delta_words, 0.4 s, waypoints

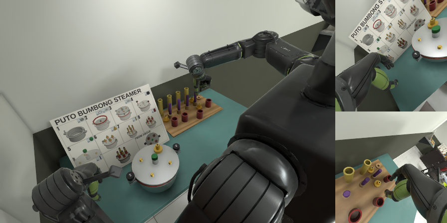R 145 498 800, 0 100 -1, 54 1 84, 18, tips 15 24 124, 15 70 125, 6 44 74, -10 40 66, -21 39 60. L -245 497 261, 0 100 0, 35 0 -94, 41, tips 15 -19 124, 23 -75 125, 6 -75 125, -10 -40 66, -22 -39 60. Base. Camera 1470, -4 62 78, 100 6 0

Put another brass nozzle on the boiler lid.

R right 15 down 35 away 30 cw 1 close 7t500507499i500494499m500500499r500500498l500500500 L right 0 open 1t500500500i500501500m500500500r500500499l500501500 B500501500
